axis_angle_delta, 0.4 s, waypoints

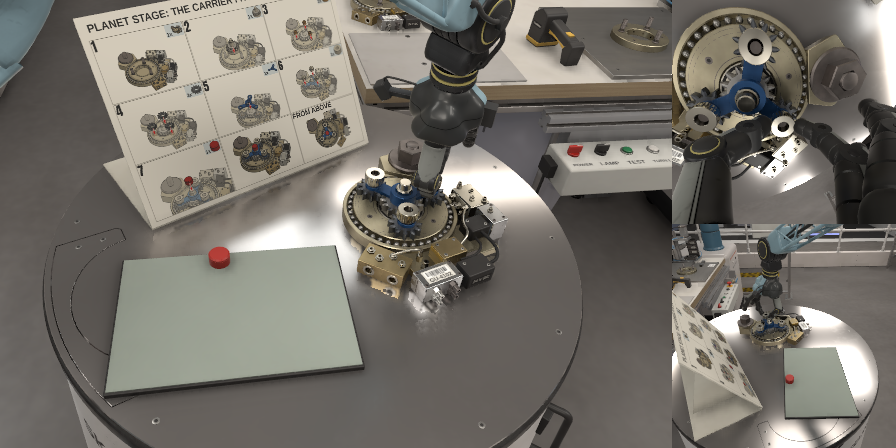R 747 569 74, 8 16 -98, 45 88 18, 25, tips 0 -26 176, 30 94 176, 0 21 178, -30 99 175. Base. Camera 508 -99 584, 10 73 -67, 99 -8 7

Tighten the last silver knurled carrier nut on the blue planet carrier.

position: -0.1 0.1 0.7; rotation: -0.01 -0.02 1.00 12.2; gripper: 2.8; thumb: 0.0 -0.2 -0.1; index: 0.0 0.0 0.0; middle: 0.0 0.2 0.0; ring: 0.0 0.0 0.0
base: 0.0 0.0 0.0
